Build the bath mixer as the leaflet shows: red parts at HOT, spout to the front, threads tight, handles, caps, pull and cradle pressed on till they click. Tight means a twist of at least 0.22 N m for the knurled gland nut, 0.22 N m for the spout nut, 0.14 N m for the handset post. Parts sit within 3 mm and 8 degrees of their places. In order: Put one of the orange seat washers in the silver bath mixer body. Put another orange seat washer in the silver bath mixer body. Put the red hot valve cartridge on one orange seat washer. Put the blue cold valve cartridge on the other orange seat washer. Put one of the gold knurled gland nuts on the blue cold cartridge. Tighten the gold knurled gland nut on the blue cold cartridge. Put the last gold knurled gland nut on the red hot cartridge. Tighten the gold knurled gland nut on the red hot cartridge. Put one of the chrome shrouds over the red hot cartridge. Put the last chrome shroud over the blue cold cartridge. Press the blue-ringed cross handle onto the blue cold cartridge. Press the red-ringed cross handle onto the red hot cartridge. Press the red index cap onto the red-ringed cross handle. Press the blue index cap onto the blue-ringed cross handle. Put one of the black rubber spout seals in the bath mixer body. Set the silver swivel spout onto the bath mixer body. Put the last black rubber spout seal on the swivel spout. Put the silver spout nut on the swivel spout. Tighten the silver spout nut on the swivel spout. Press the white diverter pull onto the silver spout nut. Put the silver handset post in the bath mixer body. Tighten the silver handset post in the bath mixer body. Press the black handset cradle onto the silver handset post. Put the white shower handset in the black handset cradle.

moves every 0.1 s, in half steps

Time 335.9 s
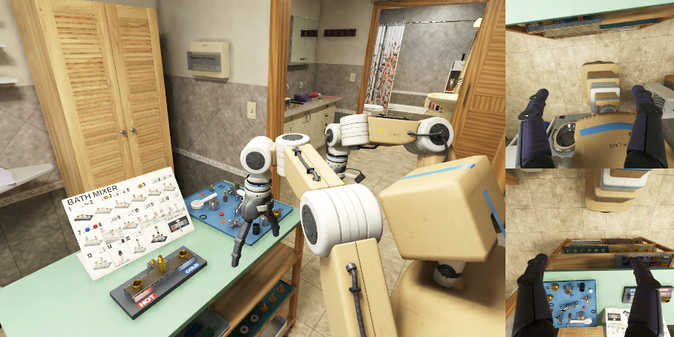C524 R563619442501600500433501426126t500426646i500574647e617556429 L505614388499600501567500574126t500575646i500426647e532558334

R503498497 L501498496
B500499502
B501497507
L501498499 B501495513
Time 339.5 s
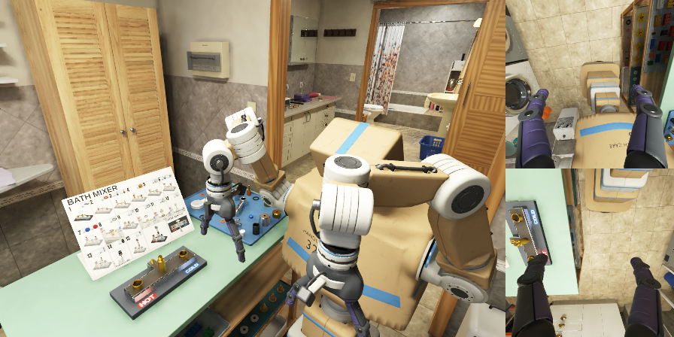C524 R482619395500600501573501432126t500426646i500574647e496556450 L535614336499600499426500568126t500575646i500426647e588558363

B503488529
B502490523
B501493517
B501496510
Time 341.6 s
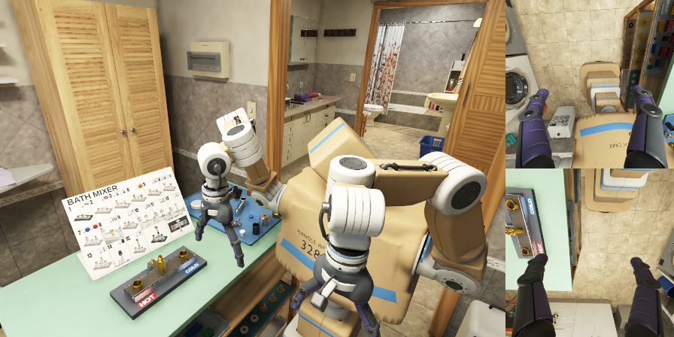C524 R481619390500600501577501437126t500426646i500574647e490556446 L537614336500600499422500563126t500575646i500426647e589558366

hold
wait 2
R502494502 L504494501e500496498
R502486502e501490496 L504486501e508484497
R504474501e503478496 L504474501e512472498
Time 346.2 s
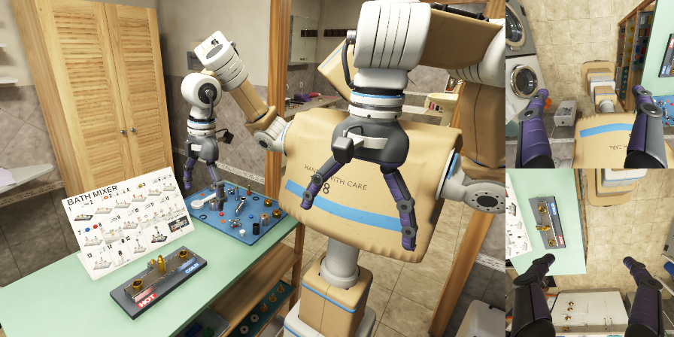C524 R471585396495600499569502428106t500438647i500561647e478509453 L538560337498600498422500563126t500575646i500426647e593504368

R459594529495518507500t500508499i500491499
R459598527495518507500t500508499i500490499
R459596525493518507500t500507500i500489500e449548513
R459596527495518509500t500506500i500488500e451552510
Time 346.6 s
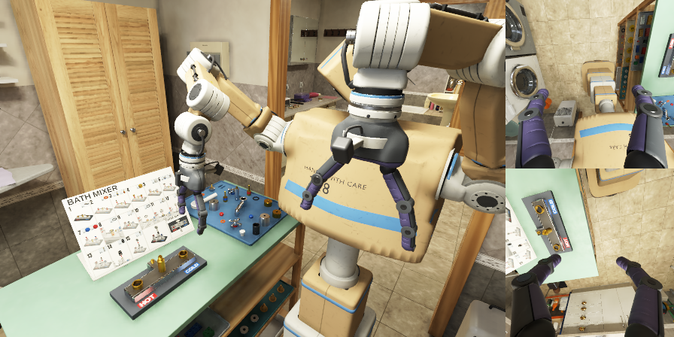C524 R461607402490599496558502419084t500448646i500548647e464519458 L538560337498600498422500563126t500575646i500426647e593504368

R459594529495518509500t500506500i500488500e446566505
R459596527495518509500t500507500i500488500e446574507
R457598528495520509500t500507500i500488500e454574506
R457594530493522509500t500508500i500491500e461578509
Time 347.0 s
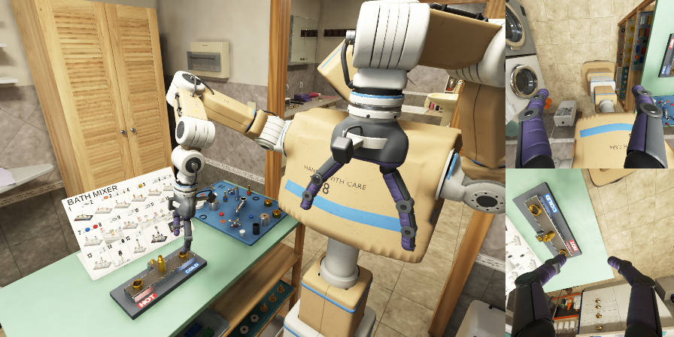C524 R452629407484599494546502411062t500456646i500534647e454534459 L538560337498600498422500563126t500575646i500426647e593504368

R460592535493524511500t500508500i500489500e464578515
R463592541493524511500t500511500i500490500e468584518
R465592545495520511500t500512500i500488500e470588532
R466586553495516509500t500512500i500490500e478582545
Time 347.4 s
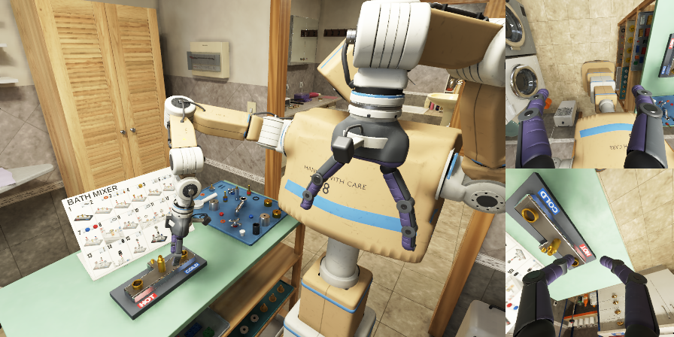C524 R443649416477597493531501405036t500470646i500522647e446552464 L538560337498600498422500563126t500575646i500426647e593504368

R479560571497512506500t500512500i500495500e488558562
R496534593499512506500t500508499i500497499e495548587
R510516608499512506500t500511497i500483494 Le494504499
R514508611499512506500t500504500i500498500
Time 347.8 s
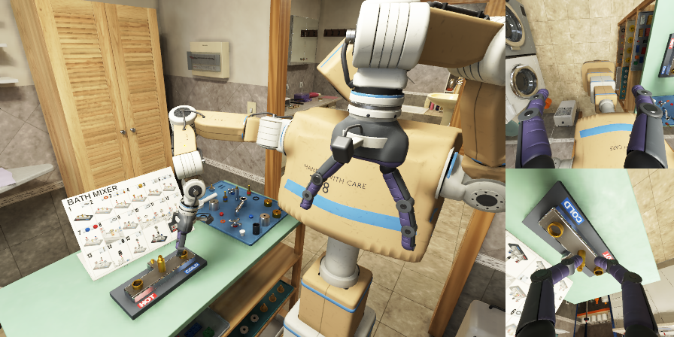C524 R442656436473596494522500403012t500483645i500511644e445562482 L538560337498600498422500563126t500575646i500426647e593503368

R512504613499512506500t500509497i500488495
R508502612499514506500t500499502i500507503
R508504608501514506500
R508506610501514506500
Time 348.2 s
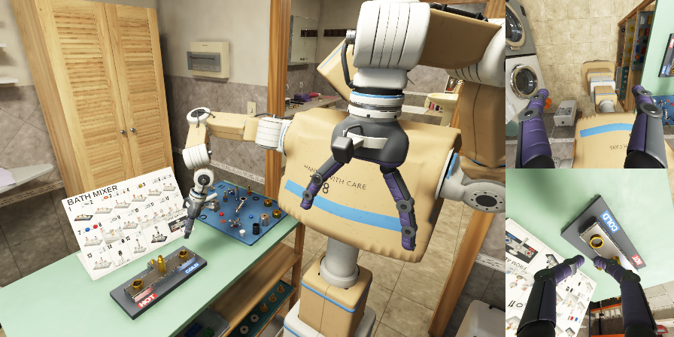C524 R443658460468595496513500401015t500483646i500515646e455569508 L538560337498600498422500563126t500575646i500426647e593504368

R508506612501512506500t500499500e592518619
R509504614501512508500e611508609
R507504616501514508500
R506508612501514506500
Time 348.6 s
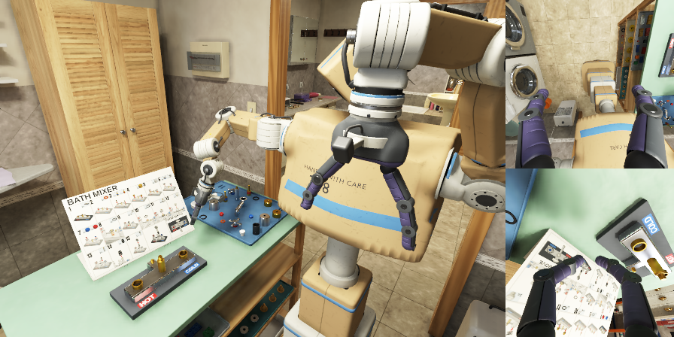C524 R444660484464593499503500400017t500483646i500516647e478572532 L538560337498600498422500563126t500575646i500426647e593504368

R502510613501514506500
R500510613501514508500e633518548
R500510611501512508500e615508530
R502512611501512506500e581478520
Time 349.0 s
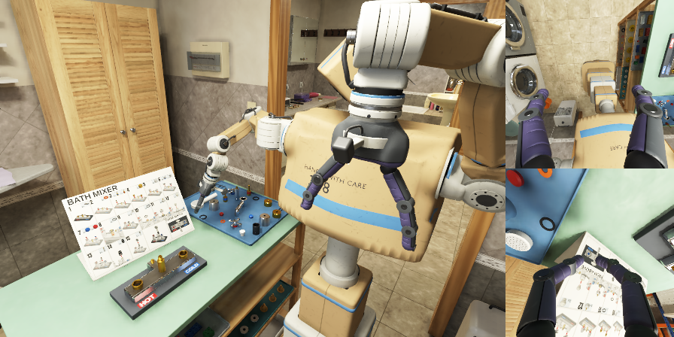C524 R443662509460592503493501400017t500483646i500516647e505574542 L538560337498600498422500563126t500575646i500426647e593504368

R500512609501512506500e545456508
R498512611501512508500e527454505
R494512614501514508500e523478503
R494514610501512508500
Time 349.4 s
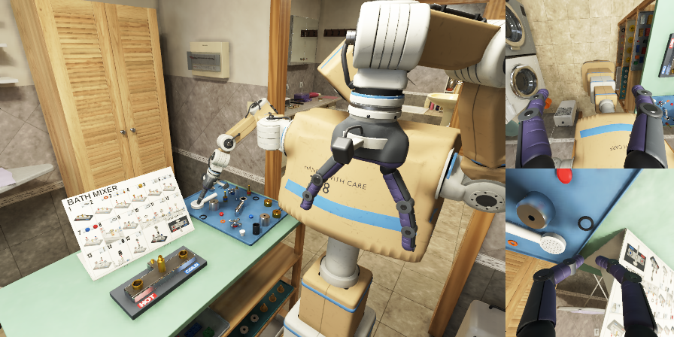C524 R442666533457590508484501401017t500483646i500517647e512566543 L538560337498600498422500563126t500575646i500426647e592504368

R492514610501512508500
R492514608501514506500
R489514606501514506500
R489514604503512506500
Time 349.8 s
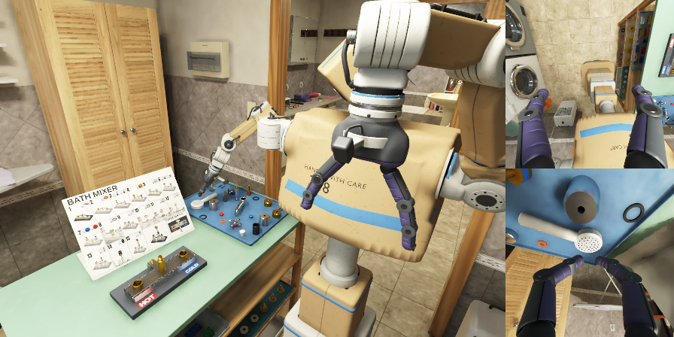C524 R439670556454588512475500403017t500483646i500517647e514570544 L538560337498600498422500563126t500575646i500426647e592504368

R488516608503514506500
R487518606503514506500
R483518607503514506500
R482518597503512506500
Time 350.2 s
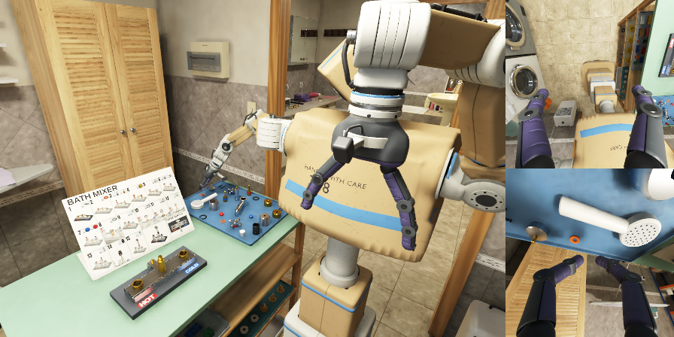C524 R435674580452586517466500406017t500483646i500517647e508578542 L538560337498600498422500563126t500575646i500426647e593504368

R486522566504508503500
R492528533504506501500e467554480
R497526510e480546482
R502518500500502500500e486530488
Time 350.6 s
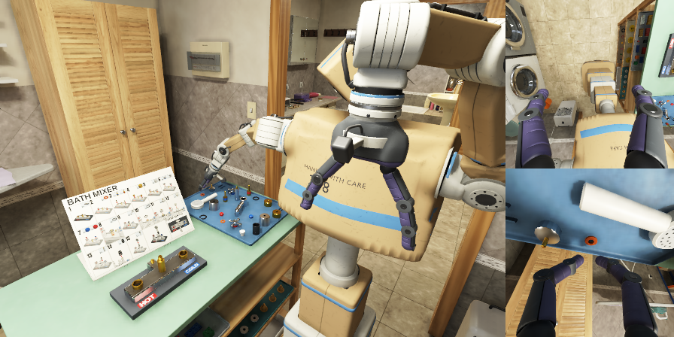C524 R434680587451585520463500407017t500483646i500517647e502588539 L538560337498600498422500563126t500575646i500426647e593504368

hold
hold
hold
hold
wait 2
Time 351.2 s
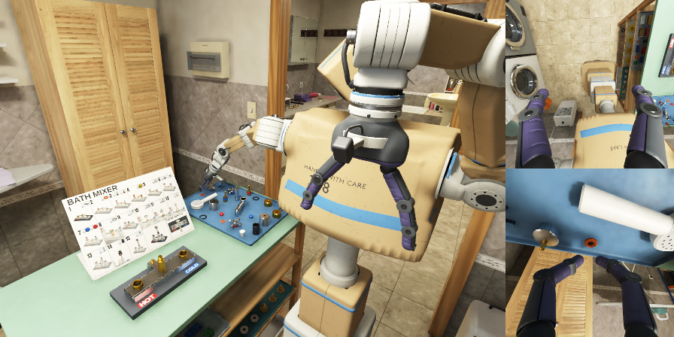C524 R434681587452585520463500407017t500483646i500517647e501590538 L538560337498600498422500563126t500575646i500426647e593504368

R504494498
hold
hold
R504496498
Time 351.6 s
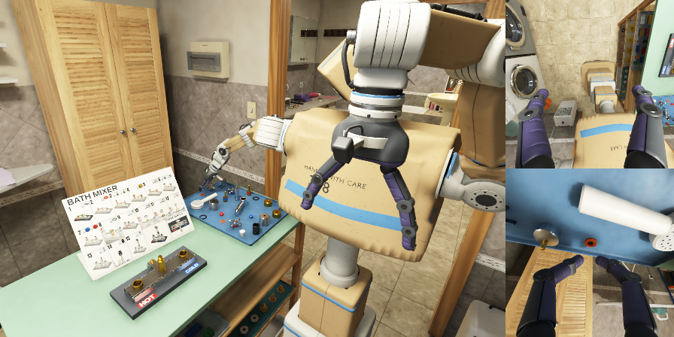C524 R434680587452585520463501407017t500483646i500517647e501589538 L538560337498600498422500563126t500575646i500426647e593504368

hold
hold
R502506498
R502520498
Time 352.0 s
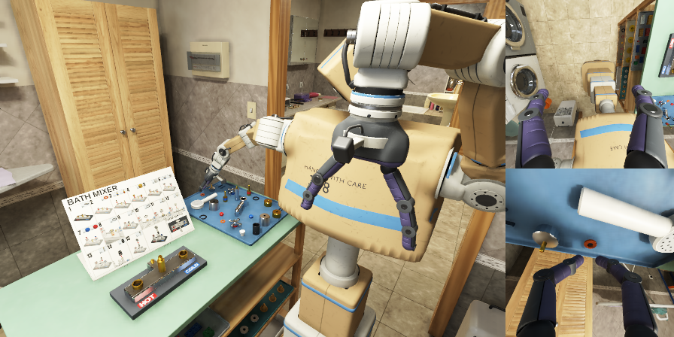C524 R434682587451585520463500407017t500483646i500517647e501590538 L538560337498600498422500563126t500575646i500426647e593504368

R502526500e479538480
R502526500e477540477
R504516498e484524484
Re491510493
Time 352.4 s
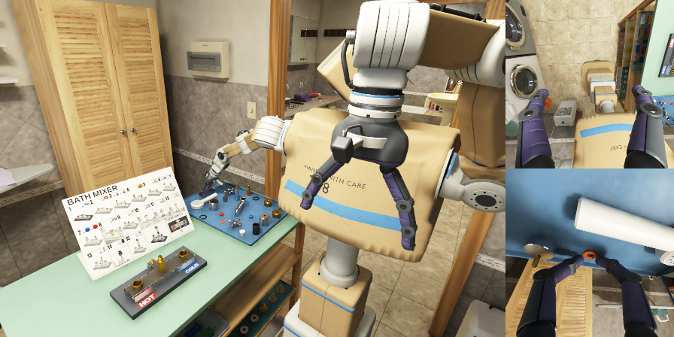C524 R434687587451585520463500407017t500483646i500517647e498597535 L538560337498600498422500563126t500575646i500426647e593504368

hold
hold
hold
R502498498
R502500498
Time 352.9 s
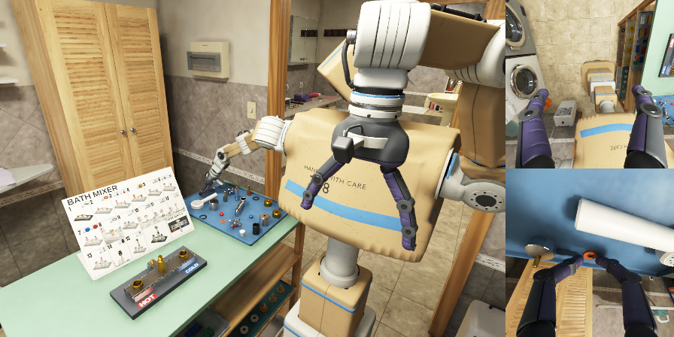C524 R434687587452585520463500407017t500483646i500517647e498597535 L538560337498600498422500563126t500575646i500426647e593504368

R504500498
R504500498t500504500i500495500
hold
Rt500505500
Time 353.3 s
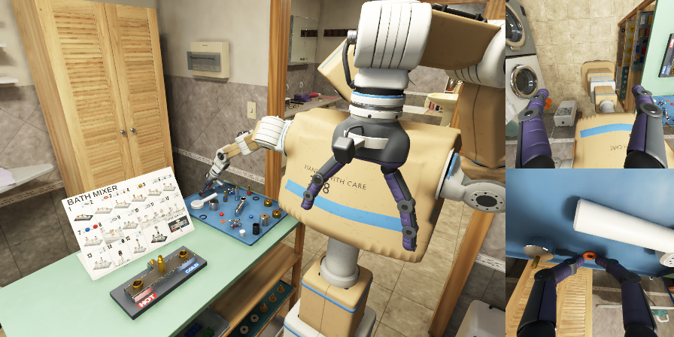C524 R434687586451585520463500407014t500484646i500515647e497597534 L538560336498600498422500563126t500575646i500426647e592505368

Rt500505500i500494500
R504500501t500505500i500494500
Rt500506499i500498499
Rt500506500
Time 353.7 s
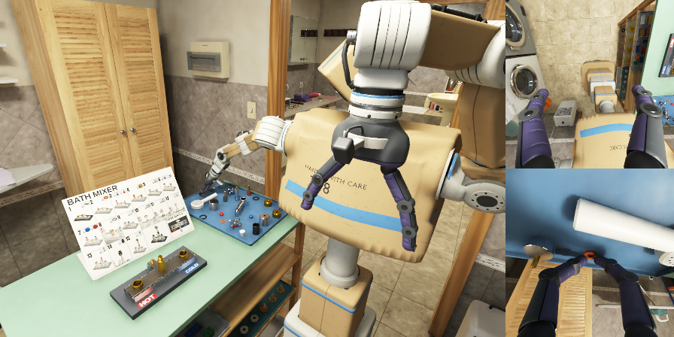C524 R434687586451585520463500407009t500489646i500514648e497597534 L538560337498600498422500563126t500575646i500426647e592505368

R504500499t500506500
Rt500504500i500497499
Rt500504498i500492498
Rt500507496i500486495
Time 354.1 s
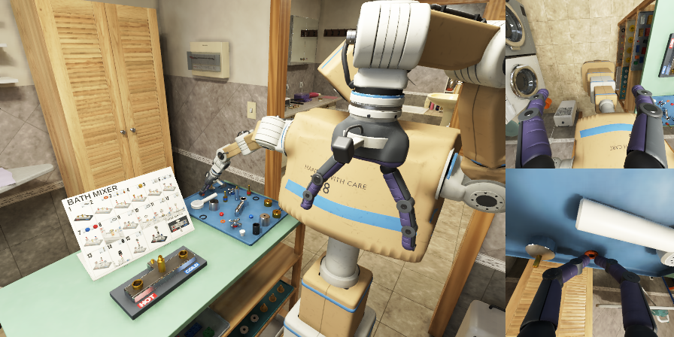C524 R434687587451585520462501407005t500492647i500514647e497597534 L538560337498600498422500563126t500575646i500426647e592505368

Rt500507496i500485495
R504492498t500508496e493496495 L504490499e502488500
R504476498e493482495 L504474501e500474500
R502456498t500507497i500488495e498466498 L504458499e496462502
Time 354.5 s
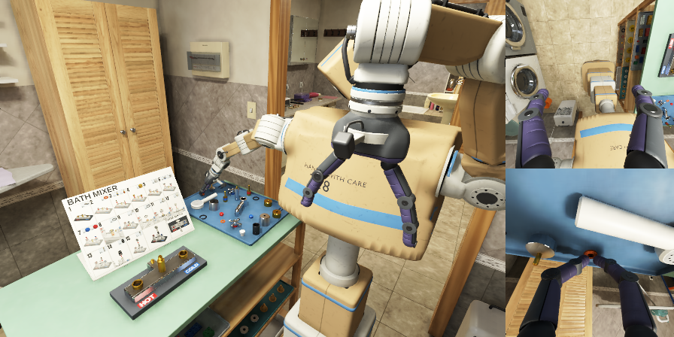C524 R434685587451585520463500407005t500491646i500513647e497595534 L538557337498600498422500563126t500575646i500426647e593502368

R504446498t500505498i500492497e504454503 L504448499e495460507
R506442497t500504498i500493497e507452505 L506446499e497458506
R506448497e500458500 L504450499e497458504
R504462498e485468490 L504464499e496460499
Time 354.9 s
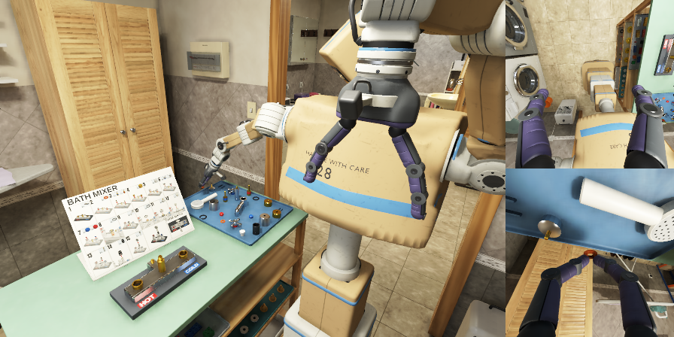C524 R434675587451585520463501407005t500491646i500513647e499585535 L538547337498600498422500563126t500575646i500426647e592493369

R502478498e480484488 L502482500e496474497
hold
R504496499 L504498499
hold
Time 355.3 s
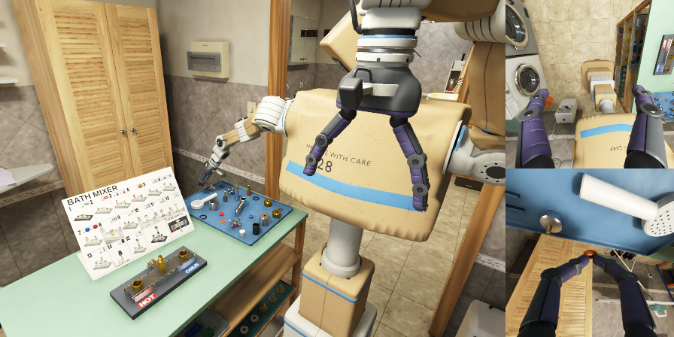C524 R434673587451585520463500407005t500491646i500513647e497583533 L538545337498600498422500563126t500575646i500426647e592489368

hold
R503488492
R504478483500498500500
R506474469
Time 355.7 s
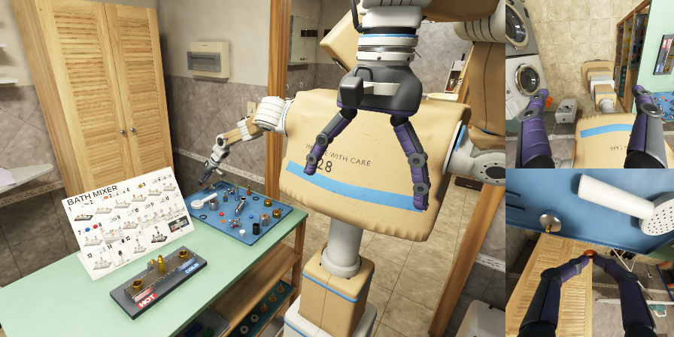C524 R434671585452585520463501407005t500491646i500513647e501582535 L538544337498600498422500563126t500575646i500426647e592489368

R508472453500496500500
R509470440500494502500i500493497
R508470434500494502500t500506498i500492497
R506470433498494500500i500490496e536468514
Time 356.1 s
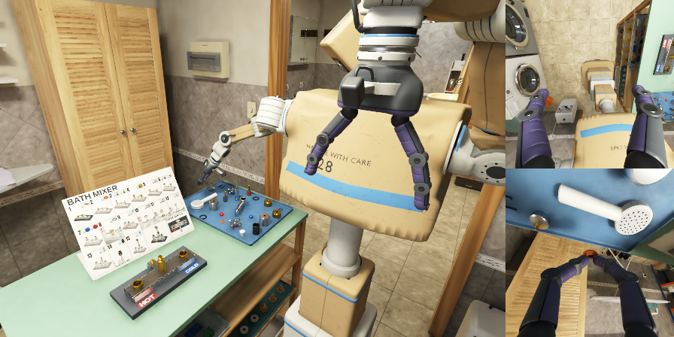C524 R435665574451585519466501406005t500491646i500513647e514579539 L538544337498600498422500563126t500575646i500426647e592489368

R506470433498494500500t500507497i500489496e518450518
R506474435498494500500t500508496i500488495e512450515
R506472435498494500500t500509496i500487495e507458511
R504470437498494500500e507460509
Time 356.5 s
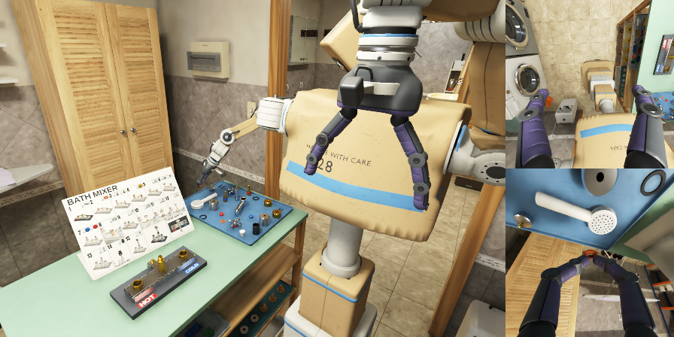C524 R436660560450585517469501405005t500491646i500513647e518569542 L538544337498600498422500563126t500575646i500426647e592489368

R504470435498492500500e497460508
R502470435e487454508
R500470437500494500500e477446507
R498472436500494502500e466446504
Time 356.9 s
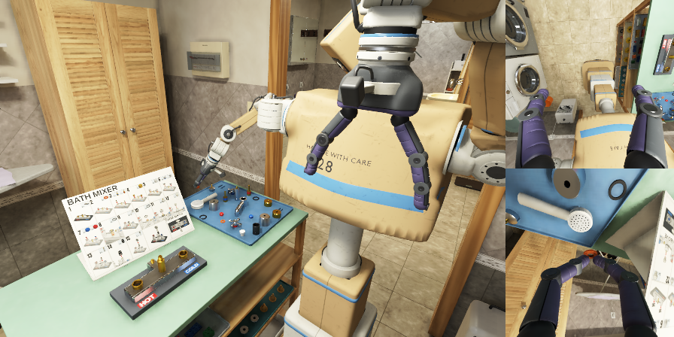C524 R436654546450585515473501404005t500491646i500513647e516559543 L538544337498600498422500563126t500575646i500426647e592489368

R500474436500494500500t500506497i500490496e462450503
R502474437498494500500t500504498i500493497e459452497
R502472439498494500500e455450494
R504472439500494500500e467466494
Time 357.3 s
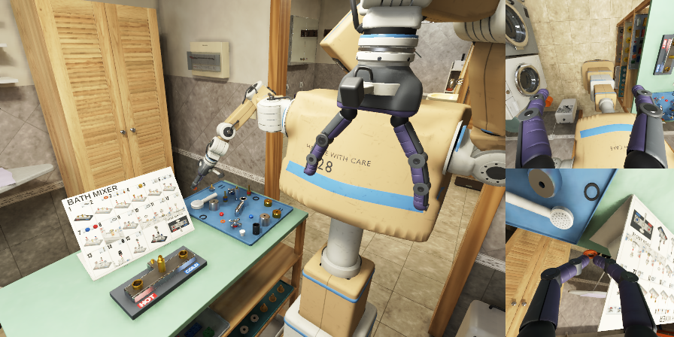C524 R436649533449585513477501403005t500491646i500513647e508548543 L538545337498600498422500563126t500575646i500426647e592489368

R502470435500494500500e477478495
R500474434500494500500
R500480434500494500500
R495486432498494502500
